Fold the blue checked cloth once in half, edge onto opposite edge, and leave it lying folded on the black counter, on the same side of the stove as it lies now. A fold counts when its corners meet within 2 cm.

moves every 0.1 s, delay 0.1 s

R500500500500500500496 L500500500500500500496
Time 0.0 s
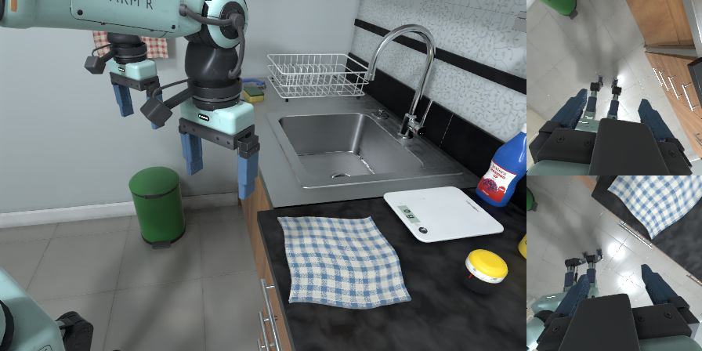C535 R481574347500600500583500445094e429508294 L430578410500600500584500445094e359518386

R507502503501501499500 L507502498501501499500
R517504508501504498493 L518504494502504497493
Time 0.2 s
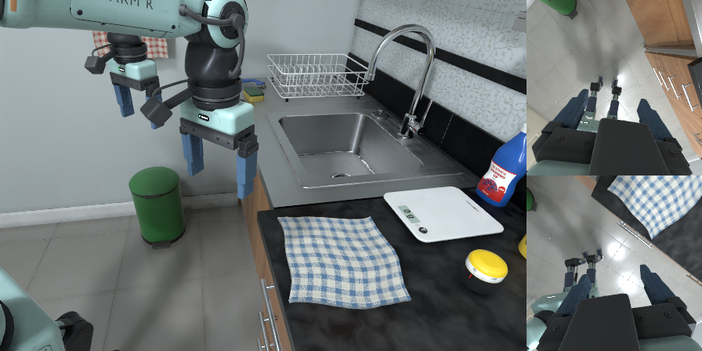C535 R481574347500600500583500445090e429508294 L430578410500600500584500445090e359518386

R533509516502507496500 L535508489503507494500
R547513522503510494492 L550511485505510491492
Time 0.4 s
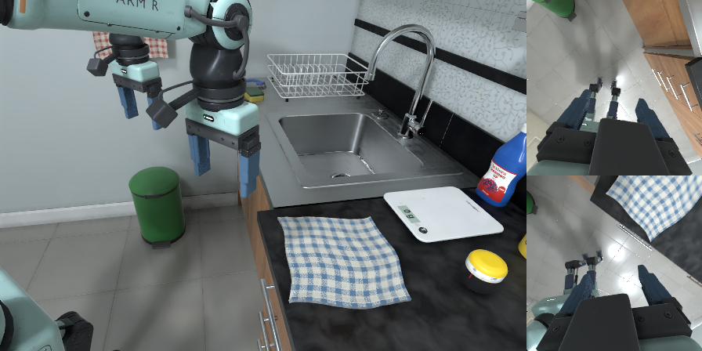C535 R484575349501600501582499443083e430508295 L433579409502600501582499443083e360519386

R556516526504512492500 L559514483506512489500
R560517527505514491491 L563515480507513488491
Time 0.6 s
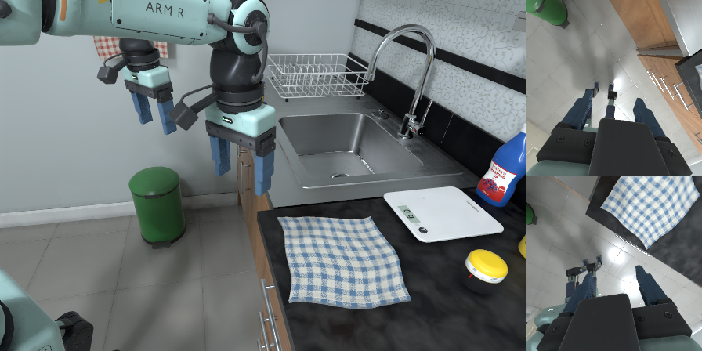C535 R492577353505600502579498438075e434509299 L442581406507600504579497438075e364520385

R560518528505515491500 L563516480507514487500
R560519529506515490491 L564517480507514486491
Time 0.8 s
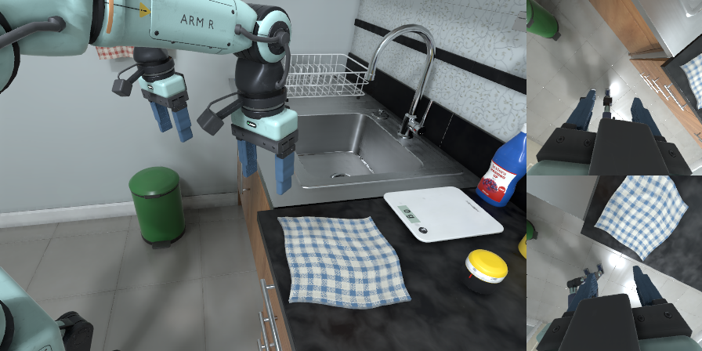C535 R502580358510599504573496432066e440512304 L453584403514599507573494432066e370523384

R559521528506515490500 L563518481508515486500
R558522527506516489491 L561518481508515486491
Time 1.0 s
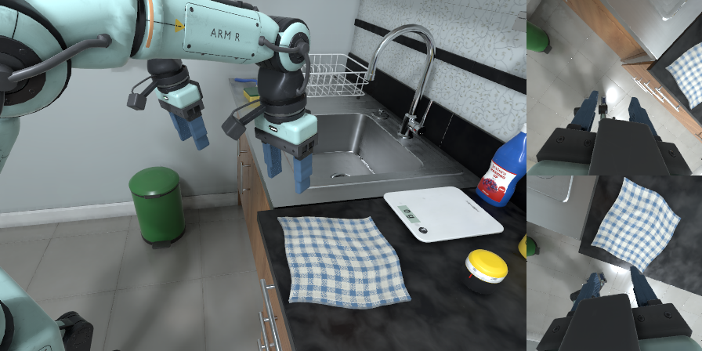C535 R512583362516599506566494426057e445516310 L463587400523597509567491426057e375526382

R556522525506516490500 L559518481508516486500
R554522524506516489491 L556519482508516485491
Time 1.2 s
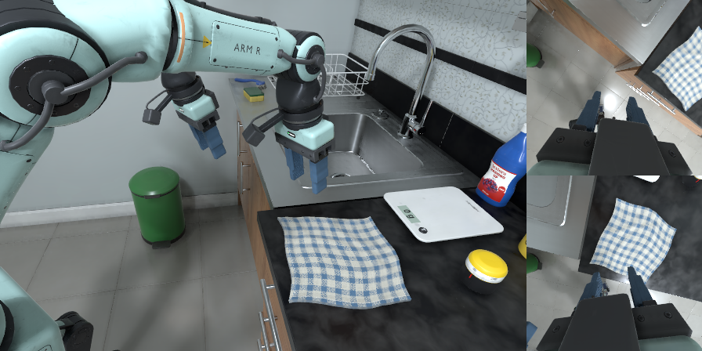C535 R522587367522597508559493420048e450520315 L474590397531594512559490420048e380529381

R551522523506516489500 L553520483508516485500
R547523522506516489491 L550520484508516485491
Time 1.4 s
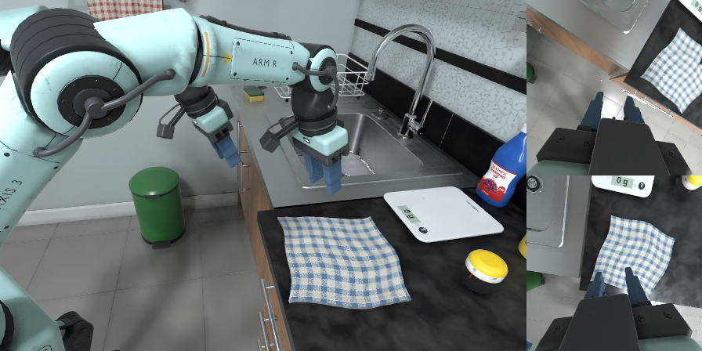C535 R531591371528596509551493414039e454525320 L483593394540591512551490414039e385533379

R544523520506516490500 L547520485508516485500
R541524519506516490500 L544520486508515485500
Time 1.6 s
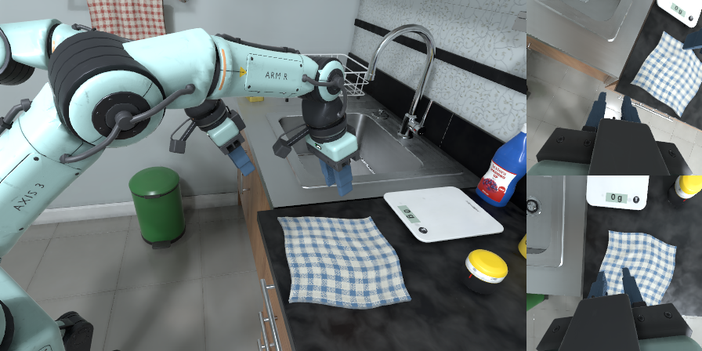C535 R539594374535593509542493410030e458530324 L491596391548587512542490410030e388536378

R539524517506516490500 L541520487508515485500
R536524516506516489500 L538521488508515485500
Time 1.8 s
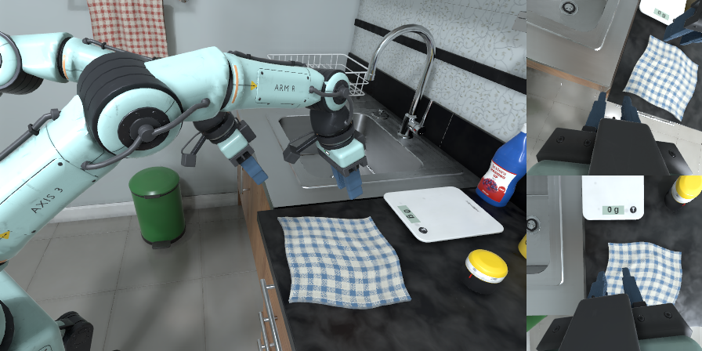C535 R546599378540591508533494406030e461536329 L499600389556582512533491406030e391540377

R533524514506516489500 L534521489508516485500
R529525513506516489497 L531522490508516486497
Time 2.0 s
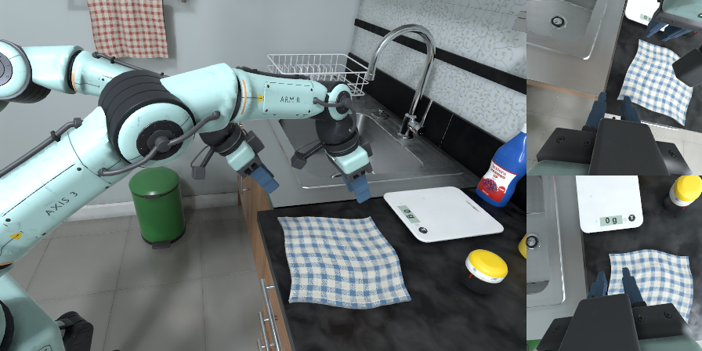C535 R552603380546588507524496403030e463541333 L505603386564576510523493403030e394544377

R524523510505514491497 L525519492507514487500
R518518507504511492500 L518516494506511490500
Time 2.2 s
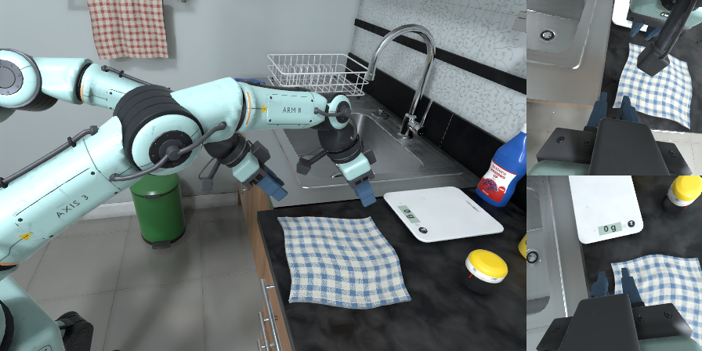C535 R557607382552585505514498401027e464547337 L511607385571570507514496401027e396547377

R511511505502507495500 L511509496504507493500
R505505503501504497500 L505505498
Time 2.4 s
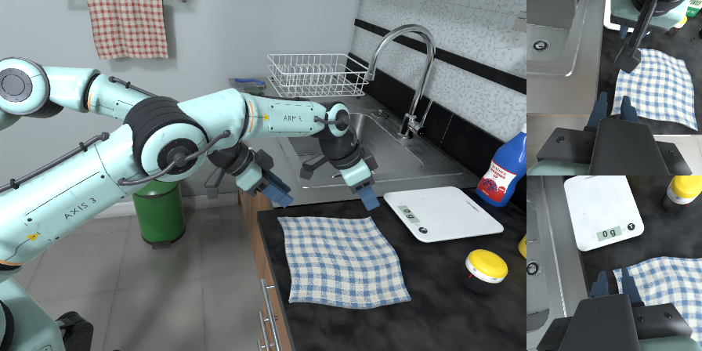C535 R560610383556583504508499400027e465551339 L514610384575566505507499400027e397551378

hold
hold
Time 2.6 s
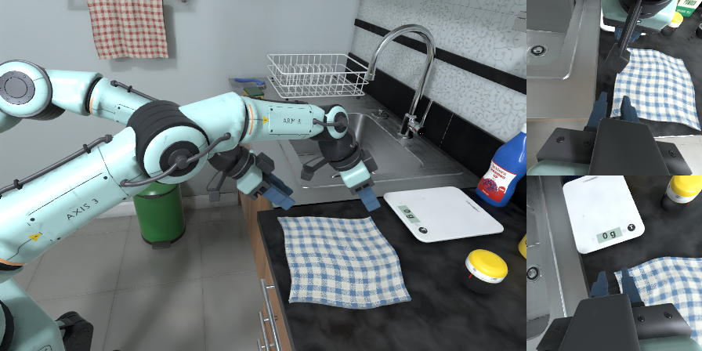C535 R561611384557582503505500400027e465553341 L514611383576565504505500400027e398552379

hold
R500502499 L500501500
R500510499 L500509500
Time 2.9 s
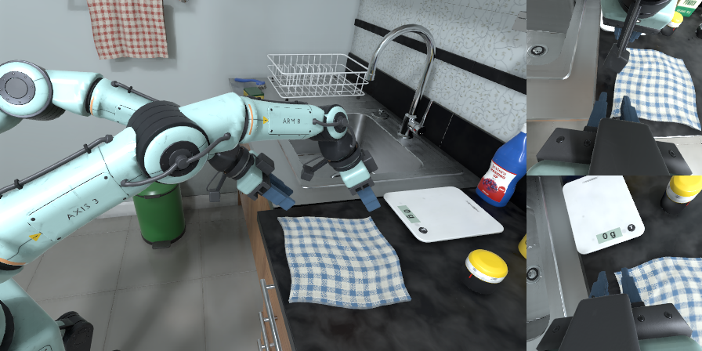C535 R561611384557582503505500400027e465553341 L514611383576564504505500400027e398552379

R500519499 L500518500
R500527499 L500527500
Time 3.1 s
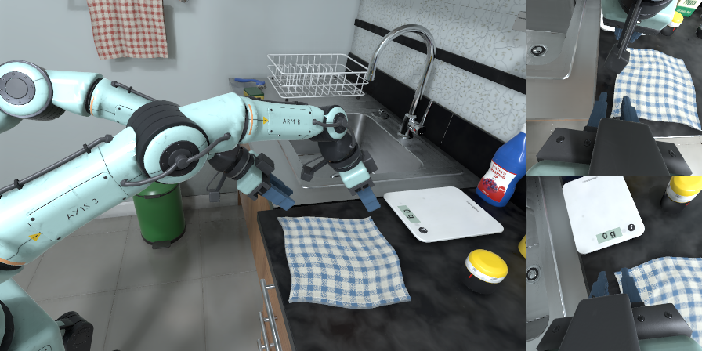C535 R561612384558582503505500400027e465553341 L514611383576564504505500400027e398552379

R500530500 L500529501
R500526500 L500526501
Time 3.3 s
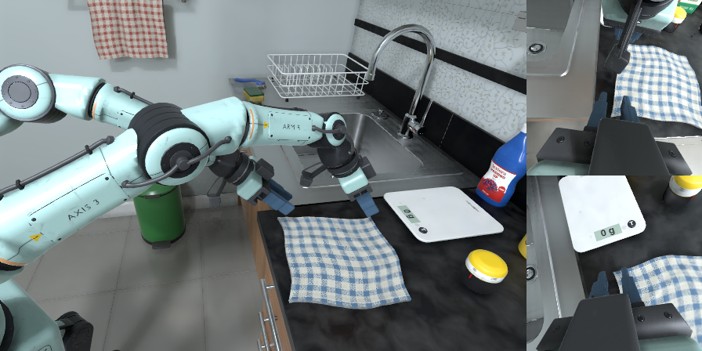C535 R561616384557582503505500400027e466554341 L514615383576564504505500400027e399554378

R499519500501500500497 L500518500499501499497
R500510499 L500510499
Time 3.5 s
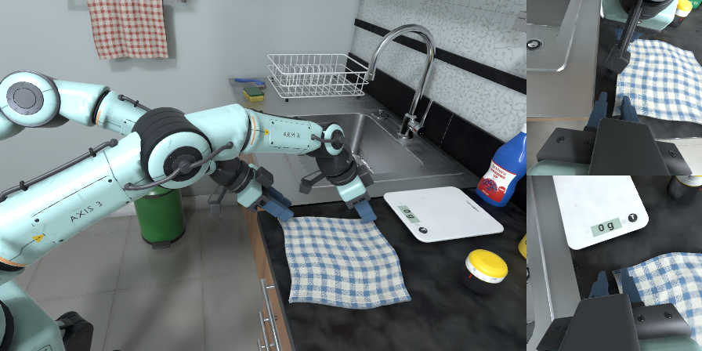C535 R561621384557582503505500400027e466556342 L514620384576564504505500400027e399556378

R499507498500500501489 L499508498500500500492
R500507496 L499507497
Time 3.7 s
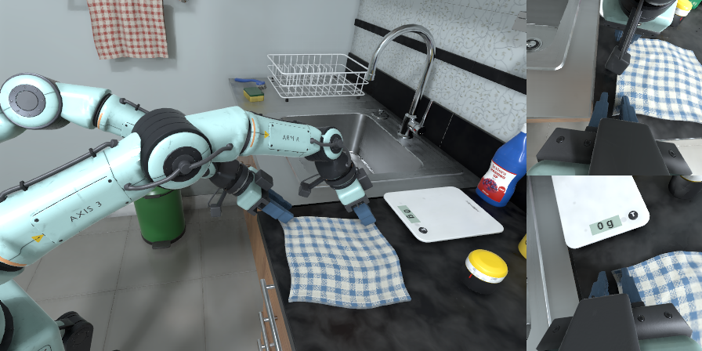C535 R561622384558581504505500400027e466556342 L515621383578563503505499400024e400557379

R500507495500500502482 L500507496501500502492
R500507494 L500507495
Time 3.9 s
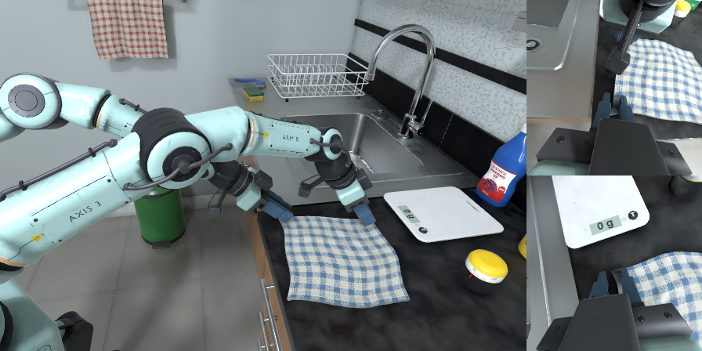C535 R561622384558581503506500400027e466556342 L515621383578563504505499400016e400556378

R499507497501500501492 L500507495500500502495
R499507496 L500507495
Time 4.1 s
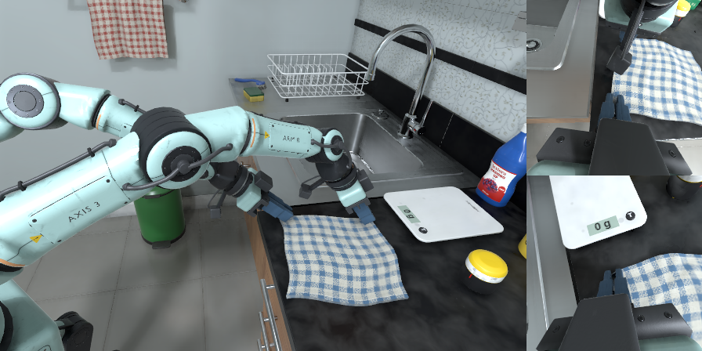C535 R561622382558581504505501400007e466555341 L515621383578563504505500400007e400556378

R499507496 L500507495
R500507495 L500507495
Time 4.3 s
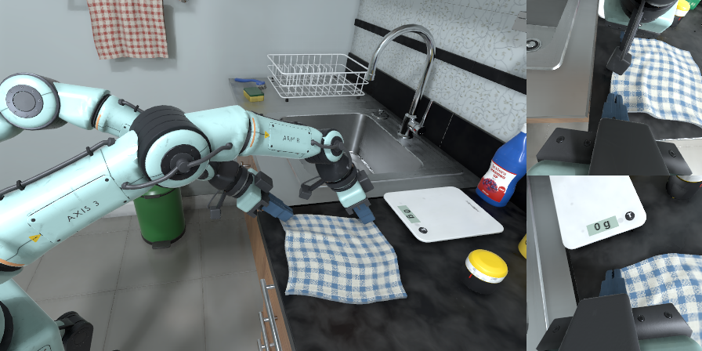C535 R561622382558581504506501400002e466554341 L515621382578563504505500400002e400556377

R500507496 L500507495
R500507496 L500507495
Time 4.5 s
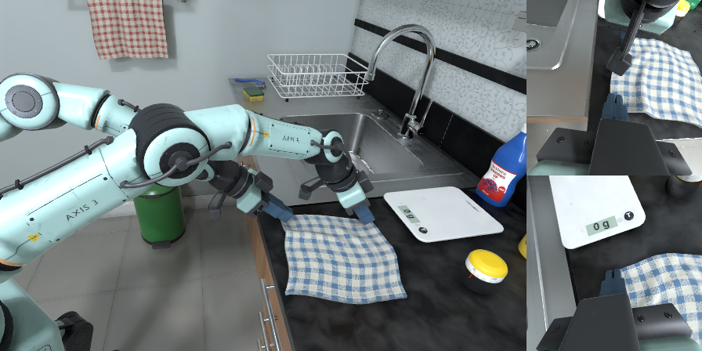C535 R561622382558581504506501400002e466554340 L515621381578563504505500400002e400556376

R500506495 L500506495
R500498493 L500498492
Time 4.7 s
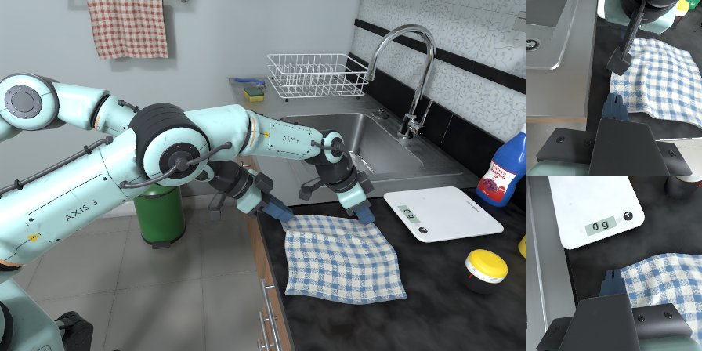C535 R561622381558581504506501400002e466554340 L515621381578563504505500400002e400556376

R500487489 L500488488
R501473480 L500473479
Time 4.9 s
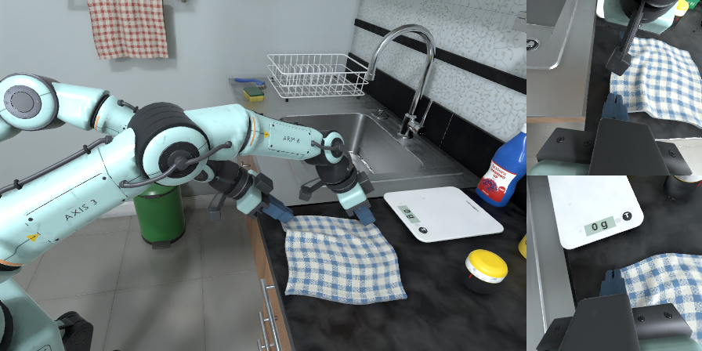C535 R561622380558581504506501400002e466553340 L515621380577563504505500400002e400556376

R502461472 L501460469501500500500
R501459462503500501500 L501459459503500500500
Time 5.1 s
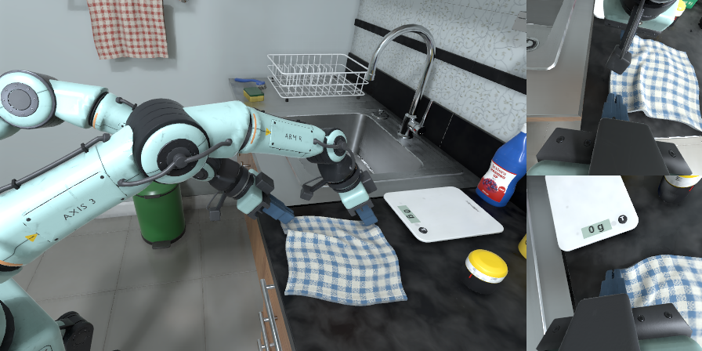C535 R561619378557582504505501400002e466550338 L515618378577564504505500400002e400553374

R502465457506500501500 L502465453506500501500
R502476456508501501500 L503475453509500501500
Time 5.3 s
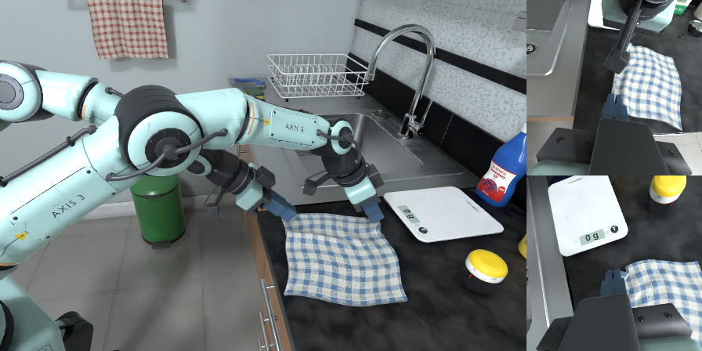C535 R561611372557582504506501400002e465544334 L515610371577564504505501400002e399548370

R502484461509500501500 L503483458510500501500
R501491474507500500500 L501491472507500500500
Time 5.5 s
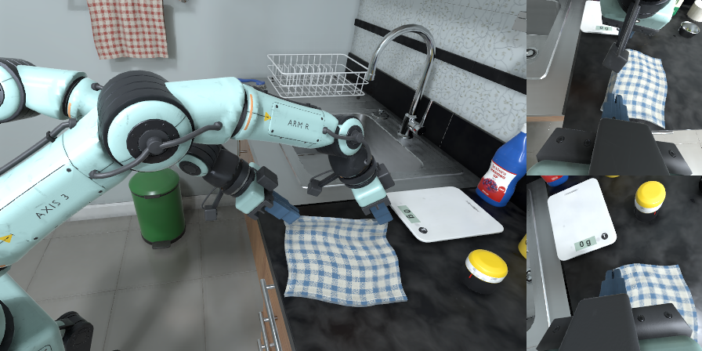C535 R562606365557582508505506400002e464539327 L515605363576564507505505400002e399545362

R501496487504500500500 L501496486
hold
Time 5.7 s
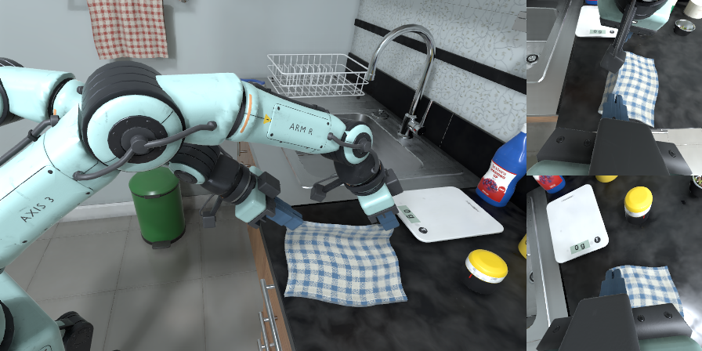C535 R562604359557582512505511401002e463535322 L516603357576564511505511401002e400544356

hold
R500500500
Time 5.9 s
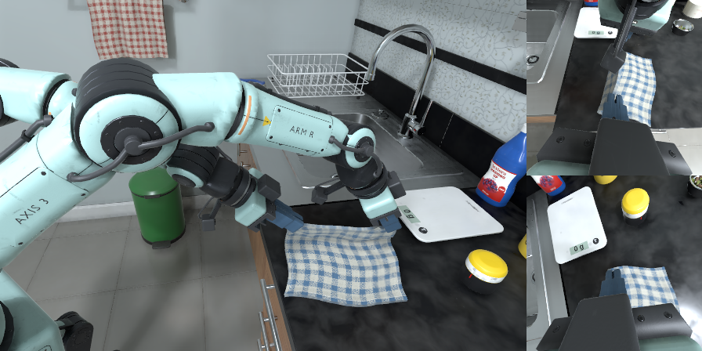C535 R562604358557581513505512401002e463535321 L516603356576564511505511401002e400544354

hold
R499500498501500500500 L499500498501500500500
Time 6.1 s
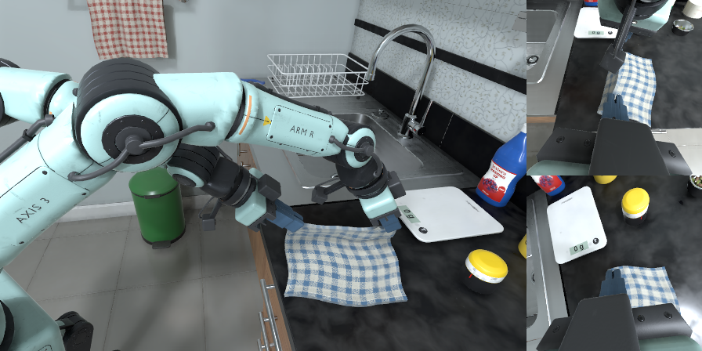C535 R562604358557581513505512401002e463535321 L516603356576564511505511401002e400544354

R498500489504500500500 L498501491504500500500
R497500478507500500500 L497501481508500501500
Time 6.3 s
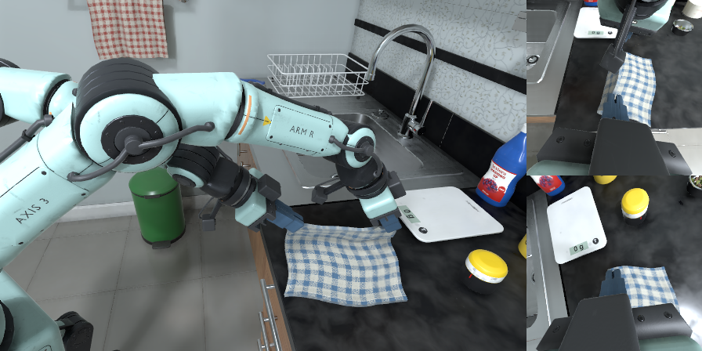C535 R562604358557581513505512401002e463535321 L516603356576564511505511401002e400544354

R498501465512500501500 L497503468513500501500e501502463
R498505459515500501500 L499506460516500501500
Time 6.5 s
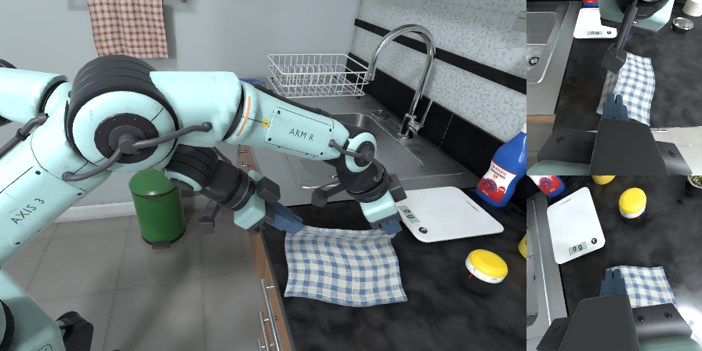C535 R561604355557581515505515401002e463533318 L515603354576563513505515401002e400543351

R500512456516500501500 L500513456517500500500
R500520458516500501500 L501519457516499500500
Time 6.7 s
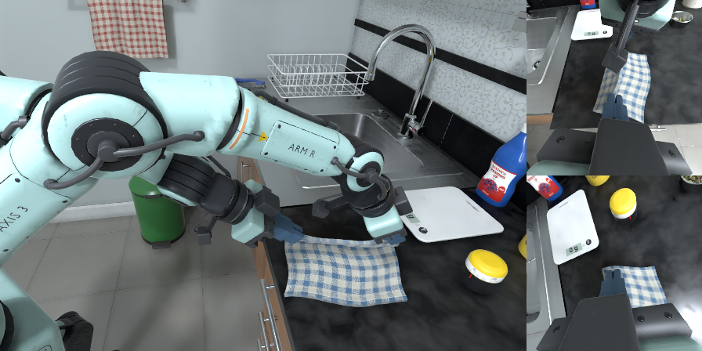C535 R561604348556580522505523403002e463531311 L515604347576563518504523403002e400544344

R501528463514500501500 L501528462514499500500
R501534469512500500500 L501533469511500500500
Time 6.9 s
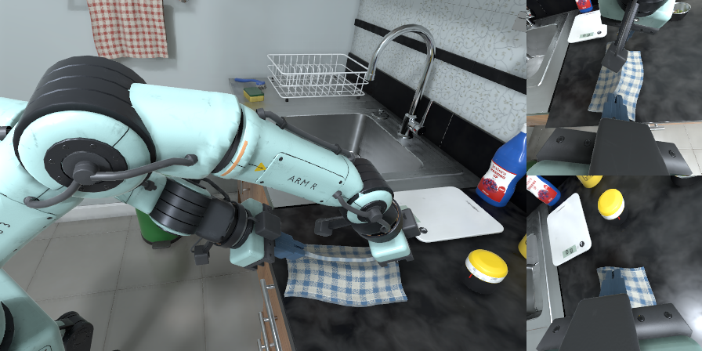C535 R561607341556578529505532405002e463531303 L515607340576561524504532406002e400548336

R501531479 L500532479507500500500
R500524487504500500500 L500525488504500500500
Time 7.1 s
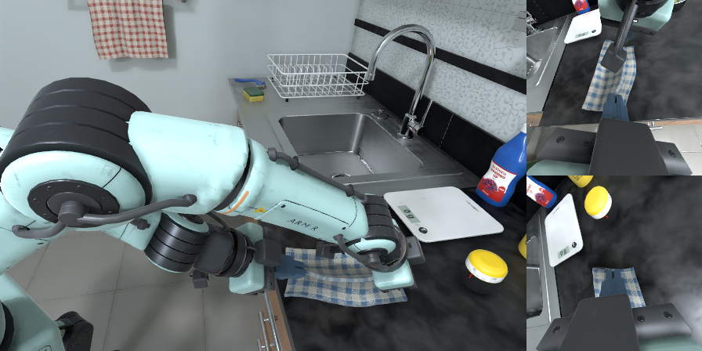C535 R561613336555576535505539408002e465534296 L515612334575559529505539408002e401553329

R500513495 L500514496
L500507499
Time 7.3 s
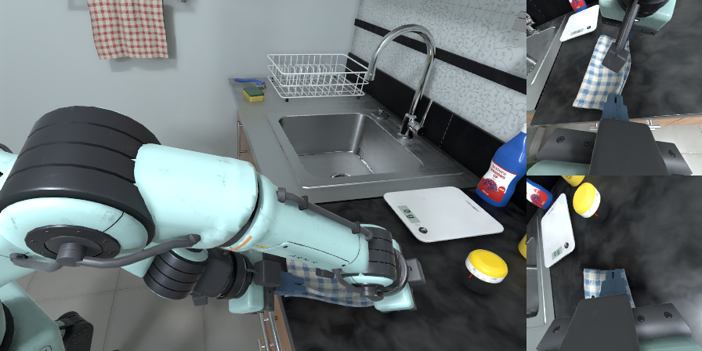C535 R561617333556574537505542409002e467536292 L515617331575558531505542409002e402557326

hold
hold
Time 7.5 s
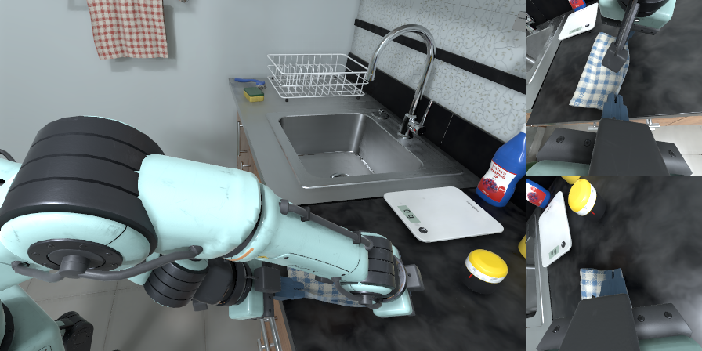C535 R561619332555574538505542409002e467537291 L516619331575558531505542410002e402558325

hold
R500500500500500500518 L500499500500500500518e501498505
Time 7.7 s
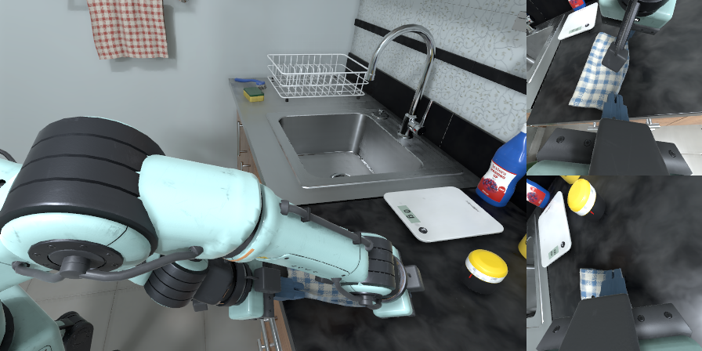C535 R561619332555574537505542409002e467537291 L515619331575558531505542410002e402558325

R500499499500500500522 L500499499500500500522
L500498499
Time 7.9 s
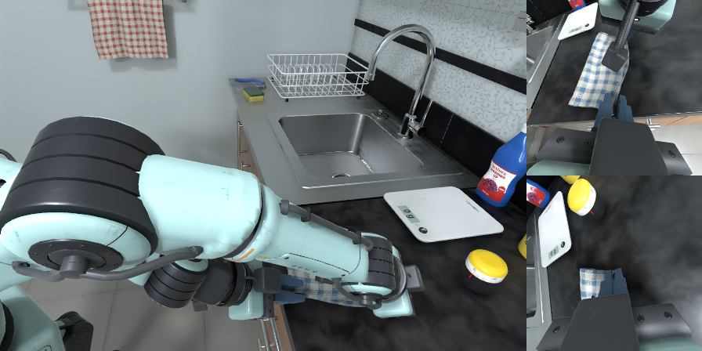C535 R561619332555574537505542409020e467537291 L515619331575558531505542410024e402558325

R500498498 L500498498
R500498498 L500497498
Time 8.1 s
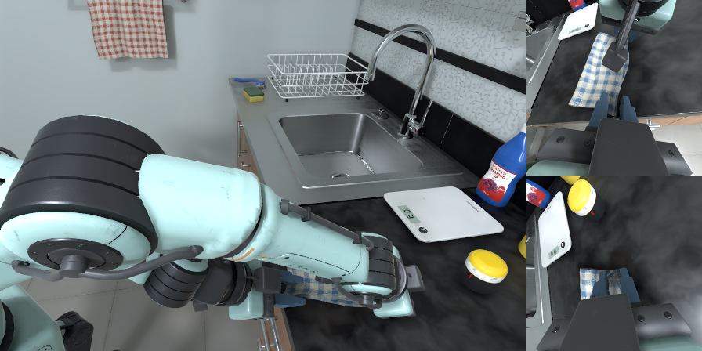C535 R561619332555574537505542409024e467537291 L515619331575558531505542410024e403558326

R500495497 L500495497
R498488496497500500500 L498488496497500501500
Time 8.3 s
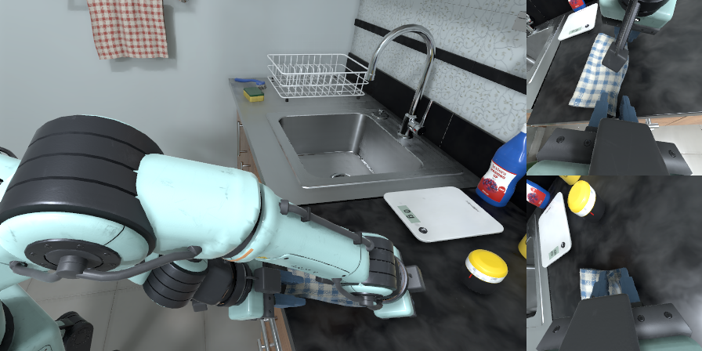C535 R561618332555574537505542409024e467537291 L515618330575558531505542410024e403558326

R495480494494500501503 L495480495494500502503
R488472493487499503500 L488472496487499504500
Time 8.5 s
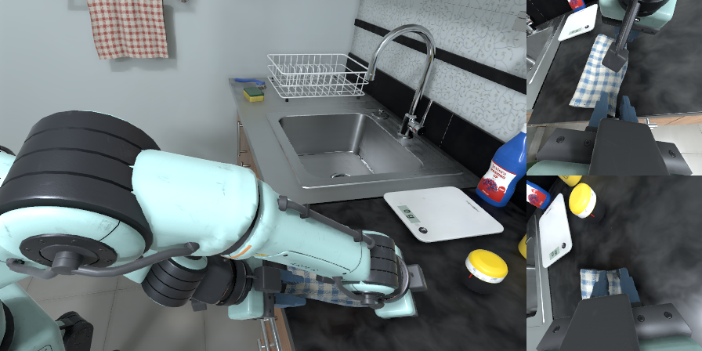C535 R561617331555575536505541409024e467536291 L515616330575559530505541409024e402557326

R481468492482499505516 L482469498482499505514
R474466492479498506500 L475467501479499506500
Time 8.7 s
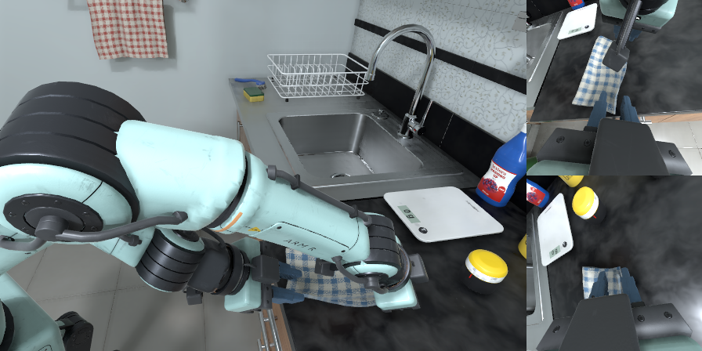C535 R559612330554578531505534406040e464532294 L513611329574562526504534406040e401553328

R468465492478499506514 L469466502478499506515
R461463492479499506500 L461463505479499506500
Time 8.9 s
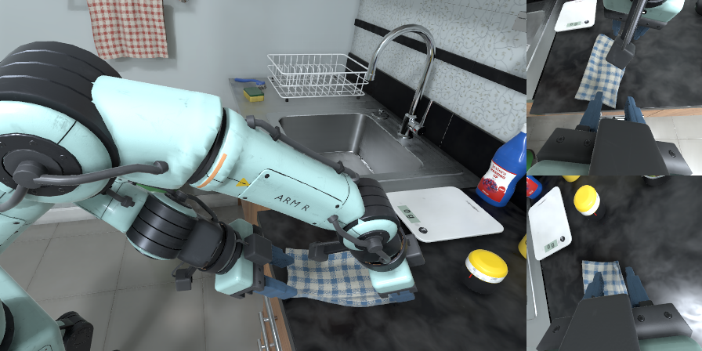C535 R555606329551583522505523403054e460527299 L509606329571568519504523403054e399545334

R455461494480500505500 L456461507481499506500
R455464496485500504500 L456464510486499504500
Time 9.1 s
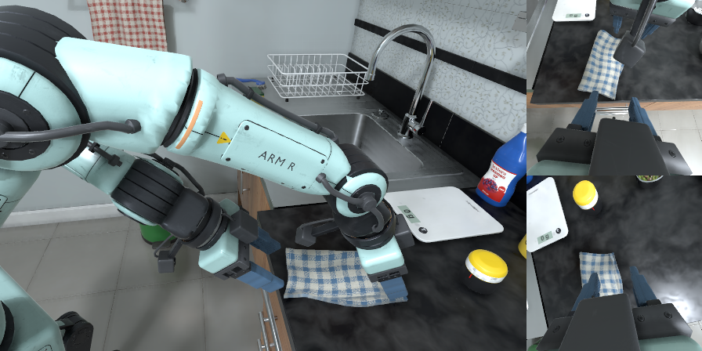C535 R548600327548587512505511401056e454522302 L503600330569572510504510401056e395536340

R461471498 L462471510491499503500
R475482498 L475483507
